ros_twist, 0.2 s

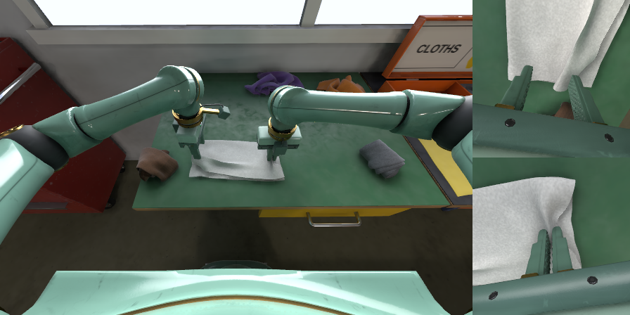R 468 -114 818, 0 0 -100, 3 -100 0, 5. L 477 115 855, 0 1 -100, -100 9 0, 47. Base. Head 0 57. Camera 169 0 1279, 54 0 -84, 0 -100 0

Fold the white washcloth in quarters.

right_twist: {linear: {x: 0.000, y: 0.000, z: 0.000}, angular: {x: 0.00, y: 0.00, z: 0.00}}
right_gripper: {position: 0.004}
left_twist: {linear: {x: -0.007, y: 0.000, z: -0.067}, angular: {x: 0.00, y: 0.00, z: 0.00}}
left_gripper: {position: 0.047}
cmd_vel: {linear: {x: 0.000, y: 0.000}, angular: {z: 0.00}}
head: {pan: 0.00, tilt: 0.00}
